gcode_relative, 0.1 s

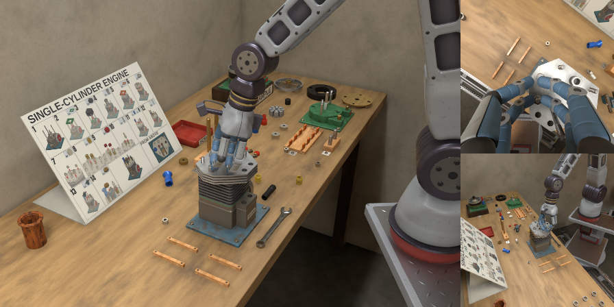R 723 -138 192, 27 1 -96, 7 -100 1, 4, tips 18 -12 144, 18 8 143, -18 13 146, -18 -12 146. Base. Camera 752 756 761, -4 -85 -52, -100 5 0

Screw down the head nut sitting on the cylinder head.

G91 G1 X0.0 Y-1.0 Z-0.3 A-0.4 B0.7 C-1.8 S0.0
M100 (thumb) 0.0 11.4 -13.6
M100 (index) 0.0 -12.1 -21.0
M100 (middle) 0.0 -11.4 -22.2
M100 (ring) 0.0 11.5 -22.9
